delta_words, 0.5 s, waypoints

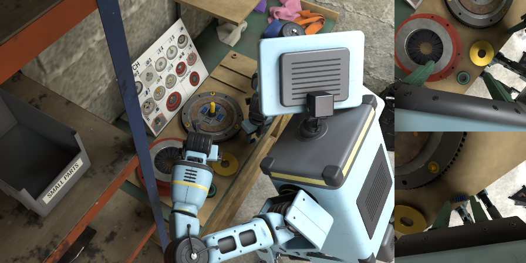R 223 1190 799, 0 100 0, 85 0 53, 41. L 12 1065 629, 4 94 34, 99 0 -11, 110. Base. Camera 1237, 0 82 57, 100 0 0

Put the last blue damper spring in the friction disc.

R left 1 down 17 away 1 tipaway 0 close 5 L right 0
